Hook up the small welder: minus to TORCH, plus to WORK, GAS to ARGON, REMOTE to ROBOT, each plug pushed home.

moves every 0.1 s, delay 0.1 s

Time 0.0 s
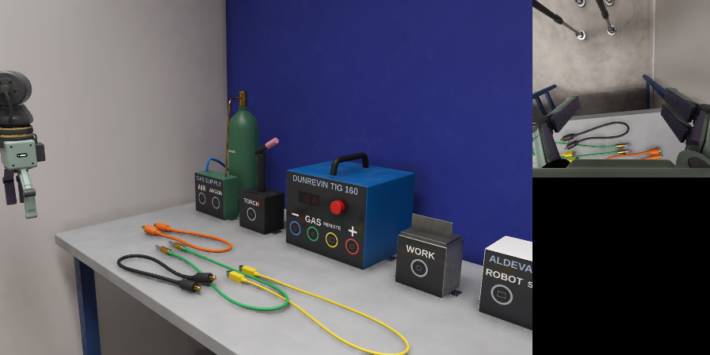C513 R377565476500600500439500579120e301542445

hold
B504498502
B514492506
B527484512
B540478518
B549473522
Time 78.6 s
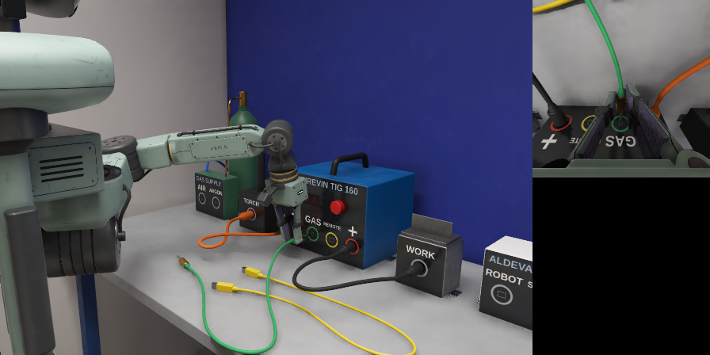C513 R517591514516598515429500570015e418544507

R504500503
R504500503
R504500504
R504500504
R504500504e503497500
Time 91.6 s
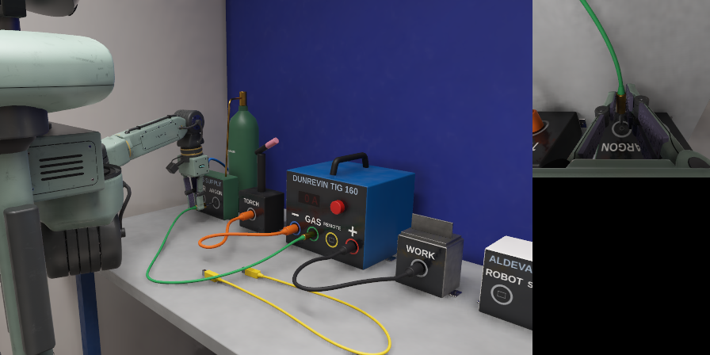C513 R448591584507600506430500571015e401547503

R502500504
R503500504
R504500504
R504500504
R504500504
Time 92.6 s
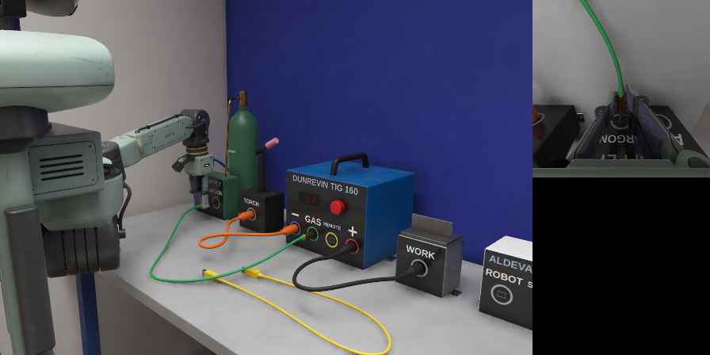C513 R452591588506600506430500571015e408547505

R504499504
R504499504
R505499505
R505500504
R505500505
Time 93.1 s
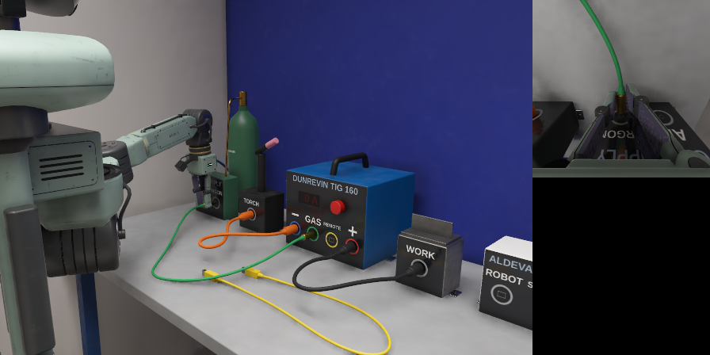C513 R453591590506600505430500571015e412547506

R506500506
R506500506
R507499506
R506499506
R507499506
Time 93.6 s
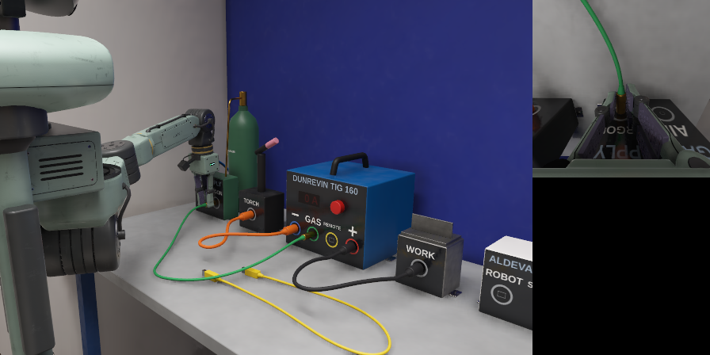C513 R455591592506600505430501571015e417546507

R507499506
R507499507
R508499507
R499500499501500500500
hold
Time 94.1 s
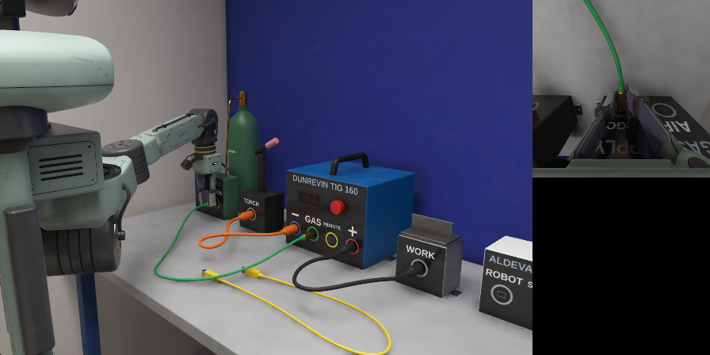C513 R456591593505600505430500571015e419546507

hold
hold
R499499498500500500500
hold
R498499498500500499500
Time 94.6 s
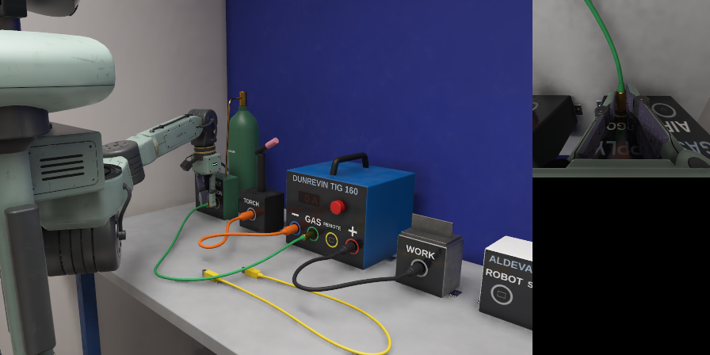C513 R456591593506600506430500571015e417547507

R497498497
R497498497500500500500
hold
hold
hold
R500499500500500500500
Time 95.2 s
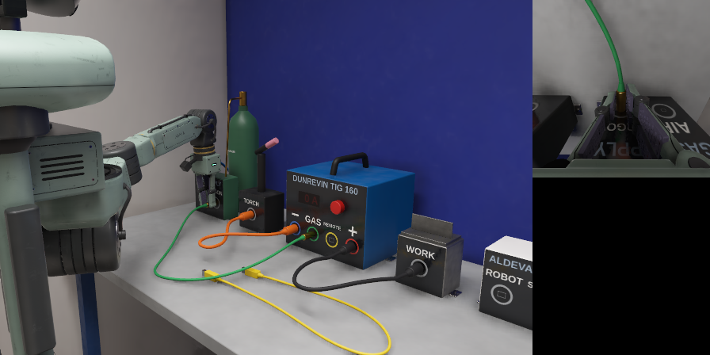C513 R456591592506600507429500571015e416547507

hold
hold
hold
R499499499500500500514
R498499499500500500513
R497498498
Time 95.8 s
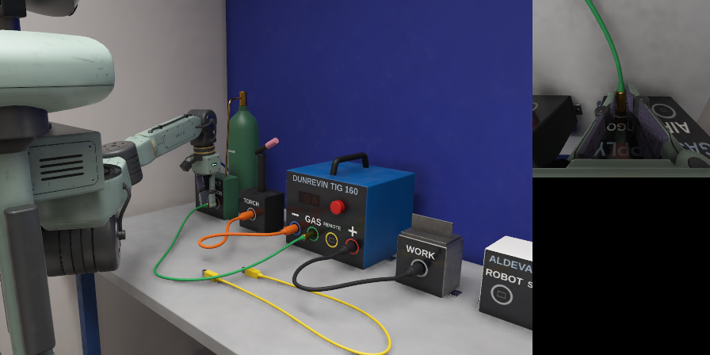C513 R456591592506600506429500571017e416547507

hold
hold
hold
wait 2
R500499500
R498492498
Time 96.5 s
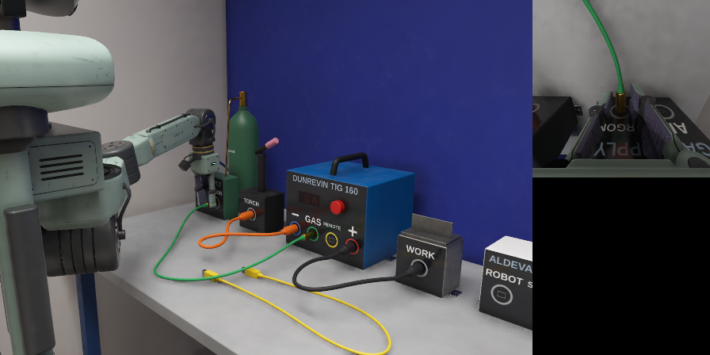C513 R455591592506600506429500571028e415547507

R496483494
R496473485500501500500
R499472474499502500500
R506481461499504500500e467493491
R511493450499505501500e463498489
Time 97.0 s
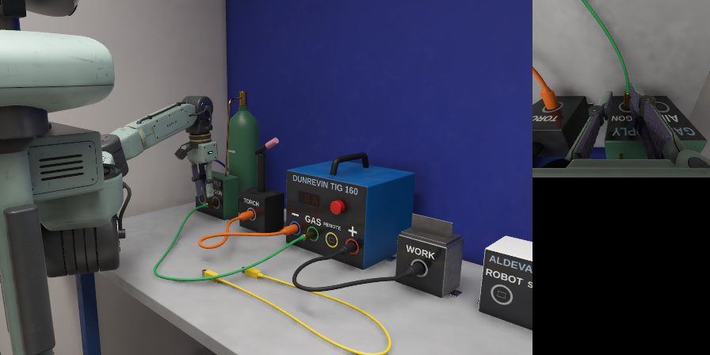C513 R455580581506600506432500573028e405542504

R514502445498505501500e467503490
R516504444498505501500e473505491
R517504444498505501500e478504492
R517504445498505501500e482494491
R516503445497505501500e485487490
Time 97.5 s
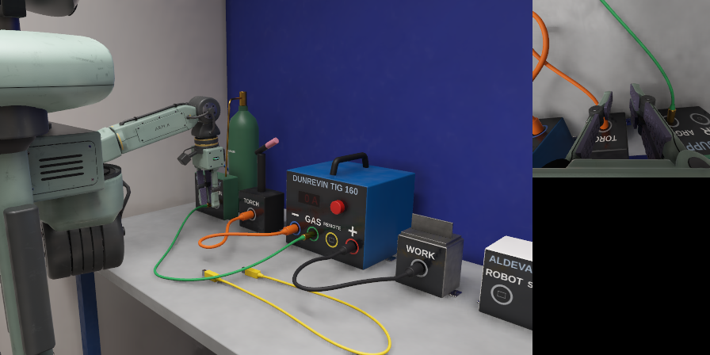C513 R464581553504600505438498579028e390543498

R515503444497505501500e488490492
R515503446497505500500e492497495
R516503447498505500500e495499497
R516504445498506501500e499499499
R516503446498506501500e502498500
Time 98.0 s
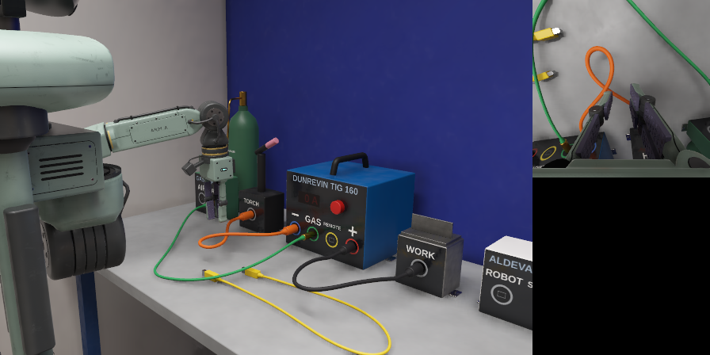C513 R472582525503600503446499584028e386539495

R516503445498505501500e505497502
R516504445498505501500e508497503
R516505445498505501500e511496505
R515508448498505501500e514497506
R513511456498504501500e514498507
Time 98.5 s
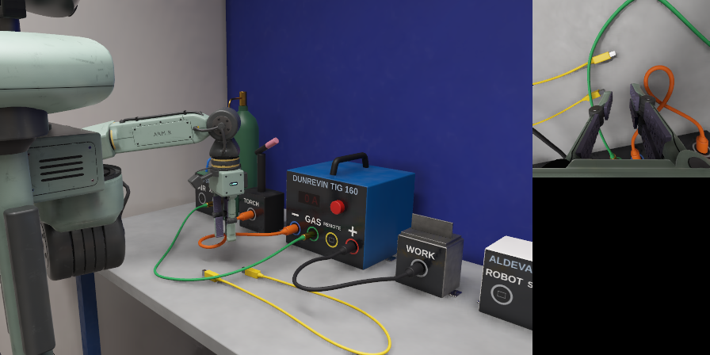C513 R480585497501600501453499589028e390537497

R510514464498504501500e513501506
R507511477
R504507487
R502503494
hold
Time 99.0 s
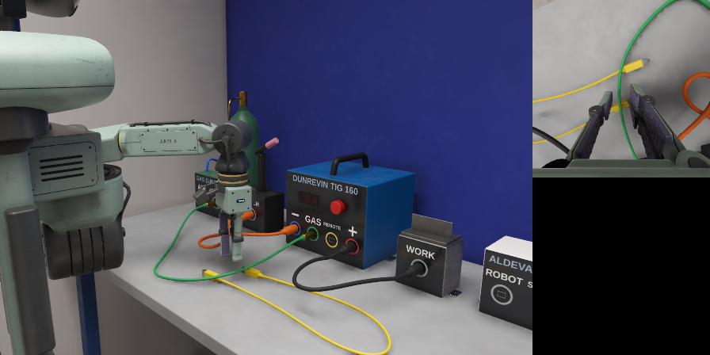C513 R483590486500600500457500590028e394537499

hold
hold
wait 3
R501508500500500500490
R502516500
R502523499
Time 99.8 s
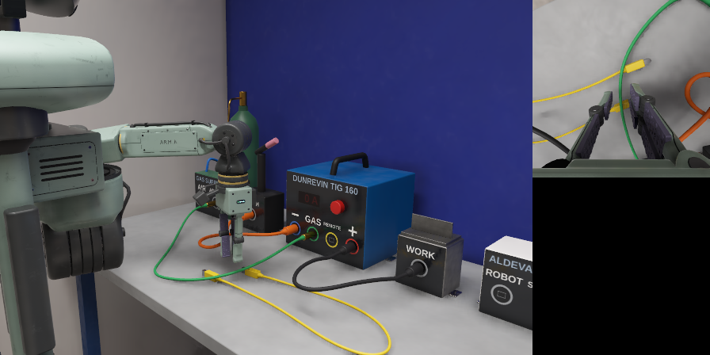C513 R483592485500600499457501590024e395539499

R501524499501501500500
R501519499
R501512500
R500505500
hold
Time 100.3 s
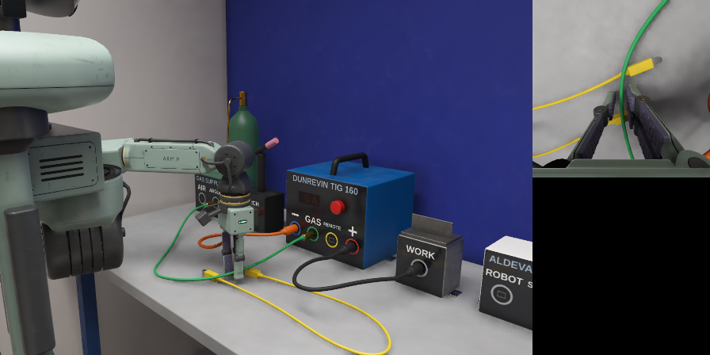C513 R484601485500600500457500590018e395543500

hold
R500500501
R500500501500500500482
hold
hold
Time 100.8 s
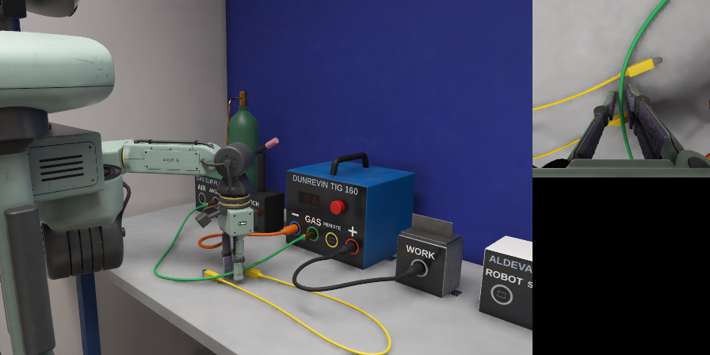C513 R484601485500600500457500590012e395543500

hold
hold
hold
hold
hold
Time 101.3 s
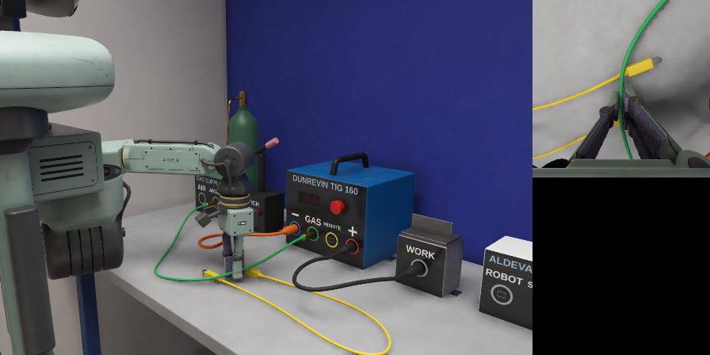C513 R484601485500600500457500590004e395543500

R500493500
R499486501e498491498
R495480507500503500500e493490495
R490479514500507500500e488495494
R484486521500512500500e482503492
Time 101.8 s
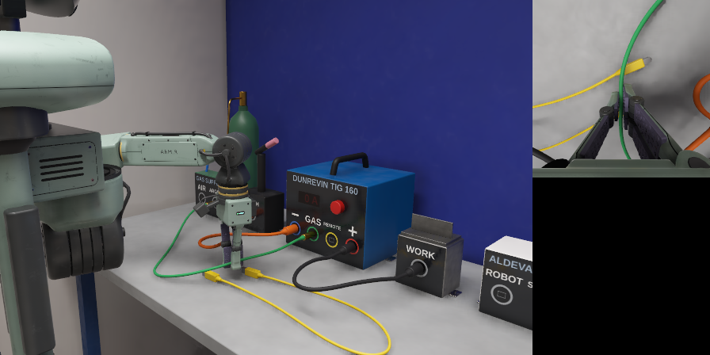C513 R482594488500600500462500592004e392541499

R480495526500514500500e479508492
R481504525500513500500e481513493
R485509521500511500500e486511494
R489515513500508501500
R493518507500504501500
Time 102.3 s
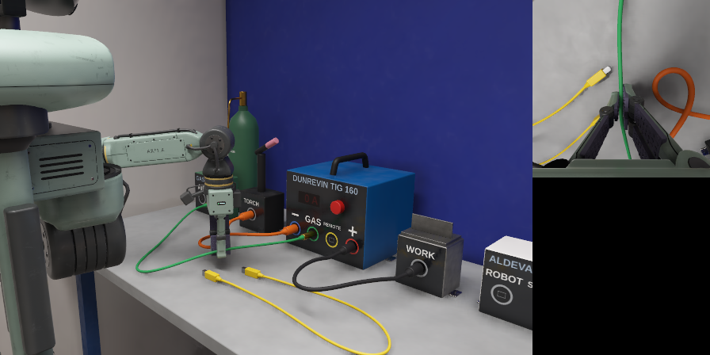C513 R474596500501600500482501598004e384546495

R496516502
R497513500
hold
R497503498500501501500
hold
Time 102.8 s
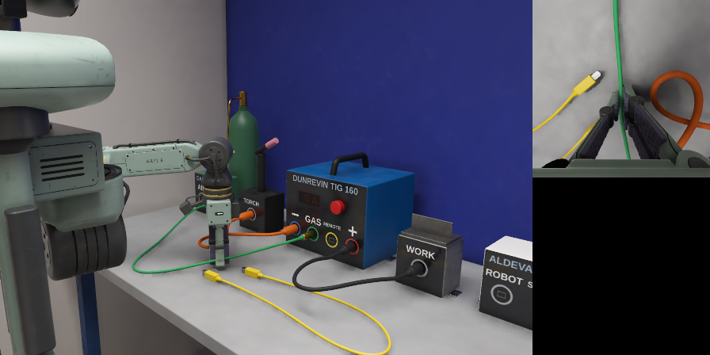C513 R473600501501600500484500599004e383549495

R497501498500500501500
R500500500500500500500
hold
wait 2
R500500500500500500500
hold
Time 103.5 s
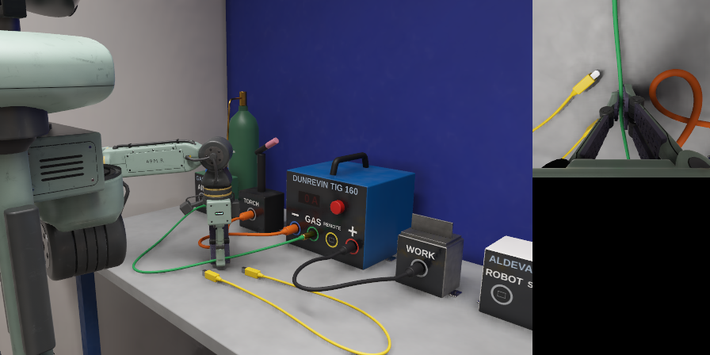C513 R474600501502600500484500599004e383550495

hold
hold
R500500500500500500500
hold
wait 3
R498501499500500501523
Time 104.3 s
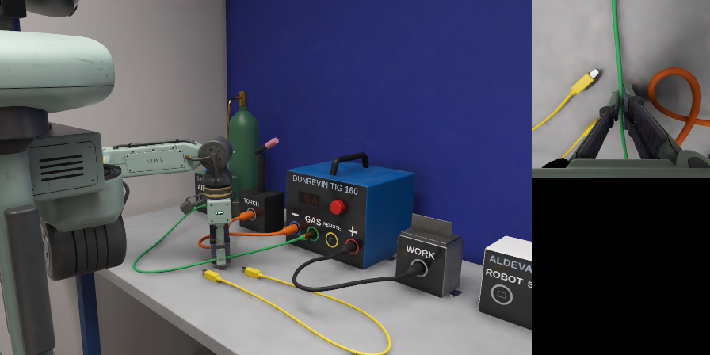C513 R474600501502600500484500599004e383550495

R496502497
R496502496500499502500
hold
hold
hold
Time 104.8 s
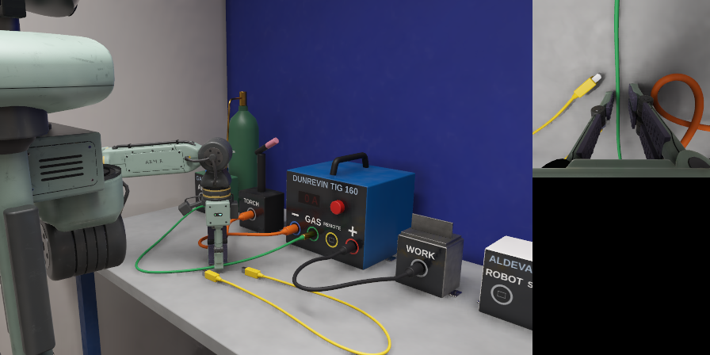C513 R473601500500600500483500599028e383549495

hold
R501500500
R500496499
R497489498
R495479495500498500500
R495470493500495499500
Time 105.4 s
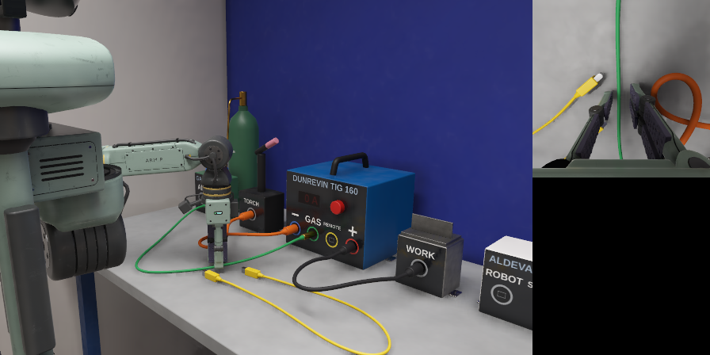C513 R472598500500600500483500599028e382547495

R497471493500490499500e497482495
R502481495500485499500e500483497
R507493496500481499500e503488500
R508498497500480498500e504492500
R508498497500480498500e503491500
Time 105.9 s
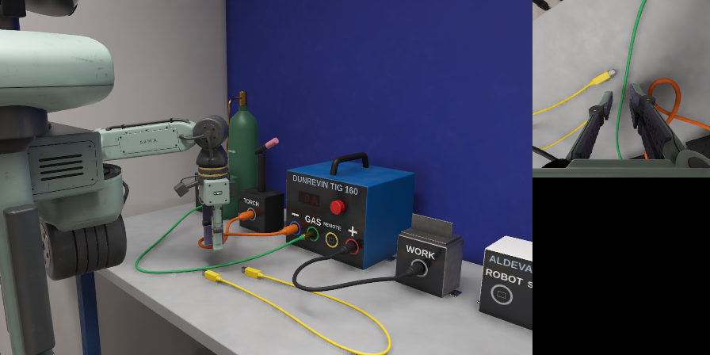C513 R473588497502600501460500592028e383540493

R508497497501481498500
R508497497501481499500
R508498498501480499500
R508497498501480498500
R507497498501481498500
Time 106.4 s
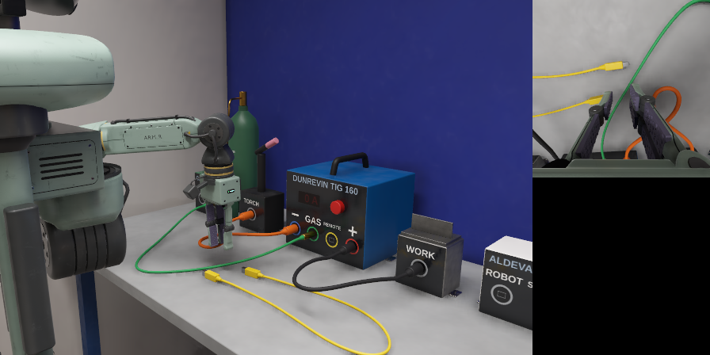C513 R477587495503600504430500571028e385535494

R507497498501481499500e506487498
R508498498501481499500e507485498
R508498497501481499500
R507497497502481499500
R507497497502481499500e509493502
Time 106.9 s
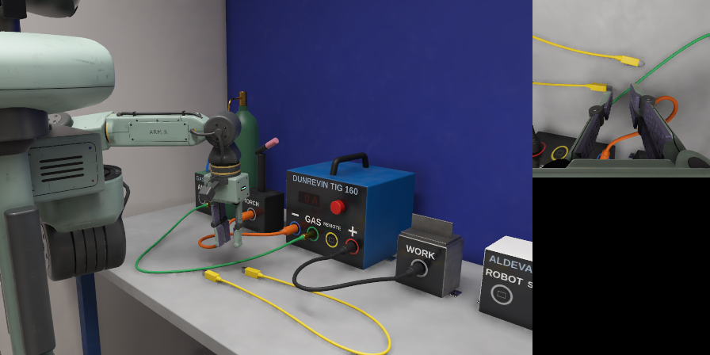C513 R481585494504600507410500543028e389528493

R507498497501481499500e511504507
R507498497501480499500e512502507
R508498498502480500500e512493503
R507497498502481500500
R508498497502481500500e513497504
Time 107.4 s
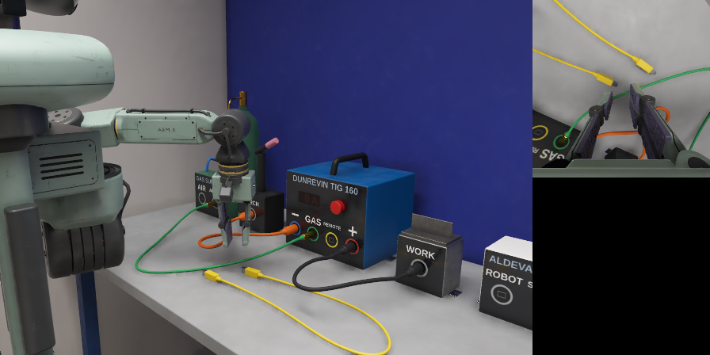C513 R485584493501599511400500508028e395526495

R507498497501481500500e514504508
R507500498501481500500e514500506
R507501498502481500500e514492502
R508503497502480500500e515492502
R508504497502480500500e516504507
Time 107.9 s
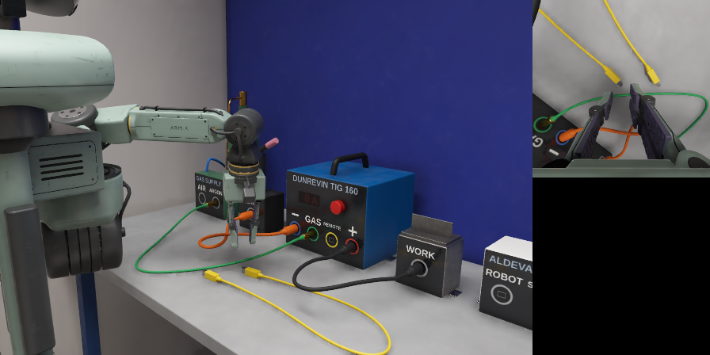C513 R489584491496599514404500474028e403524498

R507504497502481501500e517508508
R507505497501481501500e516501504
R507505497501481501500
R507505497501481501500
R507505497501481501500
